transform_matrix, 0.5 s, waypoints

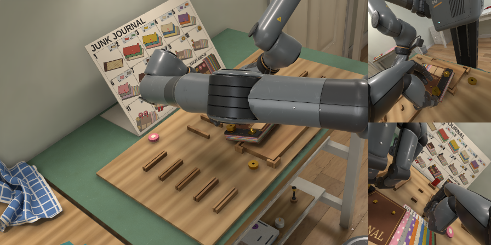R 534 -57 844, 7 -1 -100, 99 -14 7, 0, tips 24 44 81, 23 47 124, 6 43 75, -13 40 67. L 519 89 892, -27 4 -96, 58 81 -12, 42, tips 17 -18 123, 26 -76 125, 6 -76 125, -13 -40 67. Base. Camera 58 866 1581, 49 -63 -61, -84 -52 -14
right matrix: 0.137 0.988 0.069 0.534 0.991 -0.136 -0.014 -0.057 -0.005 0.070 -0.998 0.844; gripper: 0.000; thumb: 0.024 0.044 0.081; index: 0.023 0.047 0.124; middle: 0.006 0.043 0.075; ring: -0.013 0.040 0.067
left matrix: -0.770 0.577 -0.271 0.519 0.589 0.807 0.045 0.089 0.244 -0.125 -0.962 0.892; gripper: 0.042; thumb: 0.017 -0.018 0.123; index: 0.026 -0.076 0.125; middle: 0.006 -0.076 0.125; ring: -0.013 -0.040 0.067
base: 0.000 0.000 0.000

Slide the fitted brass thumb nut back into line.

right matrix: 0.137 0.988 0.069 0.532 0.991 -0.136 -0.015 -0.055 -0.005 0.070 -0.998 0.841; thumb: 0.024 0.044 0.080; index: 0.023 0.046 0.124; ring: -0.013 0.040 0.068
left matrix: -0.770 0.577 -0.271 0.515 0.587 0.808 0.053 0.088 0.249 -0.118 -0.961 0.883; gripper: 0.041; ring: -0.013 -0.040 0.066
